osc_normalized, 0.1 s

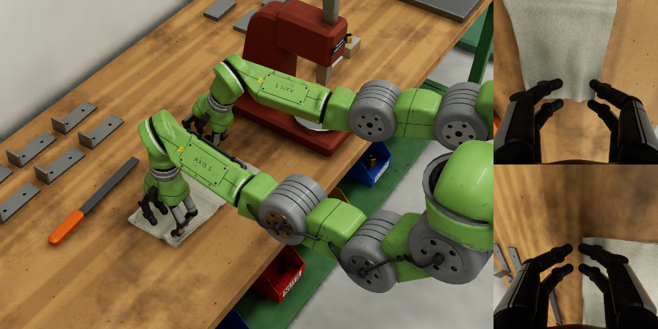R 769 -67 43, 39 1 -92, -92 -1 -39, 7, tips 18 -12 146, 18 11 146, -18 12 146, -18 -12 147. L 670 171 38, 0 0 -100, -100 -1 0, 39, tips 18 28 147, 18 -27 146, -18 -27 146, -18 28 146. Camera -56 958 1287, 39 -58 -71, -82 -57 2

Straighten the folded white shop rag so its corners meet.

[0.000, 0.000, 0.000, 0.000, 0.000, 0.000, 0.88, 0.000, 0.000, 0.000, 0.000, 0.000, 0.000, 0.000, 0.000, 0.000, 0.000, 0.000, 0.000, 0.005, -0.002, 0.017, 0.000, 0.000, 0.000, 0.36, 0.000, 0.000, 0.000, 0.000, 0.000, 0.000, 0.000, 0.000, 0.000, 0.000, 0.000, 0.000]
